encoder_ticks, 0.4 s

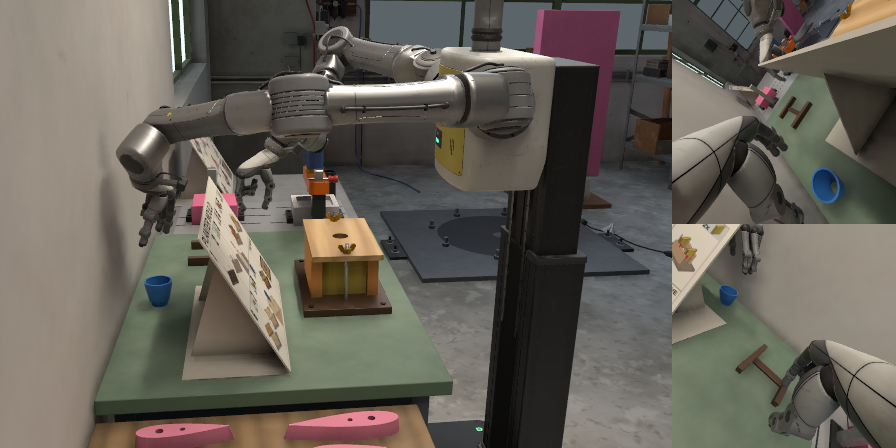R joints 76 79 -111 130 18 -46 96, 553 -283 927, 0 0 -100, 99 15 0, 24, tips 14 22 134, 16 79 135, 7 47 80, -11 44 71. L joints 87 32 -88 60 133 -52 -81, 766 33 964, 23 -6 -97, 25 97 0, 79, tips 11 -3 134, 25 -98 136, 7 -98 135, -11 -44 71. Torso joints 763. Base. Camera 564 1466 1448, -12 -94 -31, -99 13 1
2908,2950,781,3530,2256,1522,3143,24,14,22,134,16,79,135,7,47,80,-11,44,71,3038,2410,1041,2726,3566,1458,1124,79,11,-3,134,25,-98,136,7,-98,135,-11,-44,71,763,0,0,2048

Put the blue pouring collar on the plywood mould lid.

2910,2951,781,3532,2258,1522,3142,24,14,22,134,17,79,135,7,47,81,-11,44,71,2980,2359,1034,2651,3568,1480,1057,79,11,-4,134,25,-98,136,7,-98,135,-11,-44,71,762,0,0,2048
